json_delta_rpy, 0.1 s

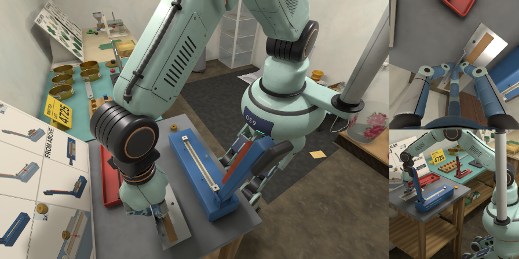R 554 116 62, 1 0 -100, -98 18 -1, 0, tips 0 -9 146, 5 4 145, -4 4 145. Base. Camera 586 342 498, -42 -61 -67, -81 58 -2

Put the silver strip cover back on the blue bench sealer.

{"arm": {"position": {"x": -7.3, "y": -2.8, "z": 12.7}, "grip": 0.27}}
